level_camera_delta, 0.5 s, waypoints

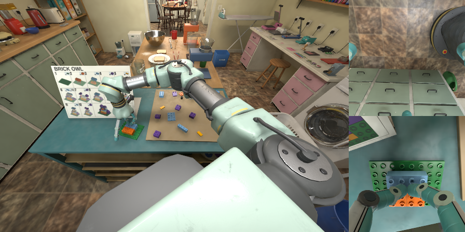R -247 521 380, 0 100 0, 68 0 -74, 68, tips 0 -8 146, 8 4 147, -95 55 130. L -538 338 -20, 0 100 0, 85 0 53, 142, tips 0 82 147, 71 -41 147, -71 -41 147. Base. Head -32 50. Camera 1432, 0 77 64, 100 0 0

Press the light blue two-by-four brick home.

R500512500500500500499t500500500i499499500m500500500 L500500500 B500500500 E500500
